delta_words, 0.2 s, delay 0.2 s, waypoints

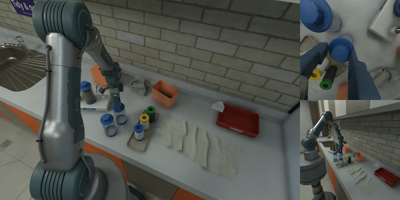R -187 740 613, 0 100 0, -17 0 99, 56. Base. Camera 901, 1 76 65, 100 -1 0

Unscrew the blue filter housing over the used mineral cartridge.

R left 1 up 31 away 1 tipaway 0 B501499500
